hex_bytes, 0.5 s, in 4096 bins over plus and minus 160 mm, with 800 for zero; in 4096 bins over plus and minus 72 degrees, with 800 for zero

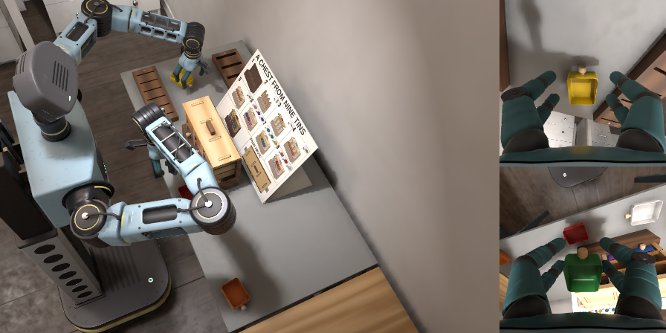R -149 1151 682, 13 99 2, -13 0 99, 44, tips 19 -30 131, 19 30 131, -19 34 131, -19 -34 131. L -119 1284 1137, -11 99 9, -66 0 -75, 71, tips 19 44 131, 19 -43 131, -19 -43 131, -19 43 131. Base. Camera 1352, 7 86 51, 100 -8 0

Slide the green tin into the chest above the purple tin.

7F9AB5A9F7D67EF6A19A78008008008008008008007D87E78008277E68007FB8038008008005D4800800800800800800800800800800800800800800800
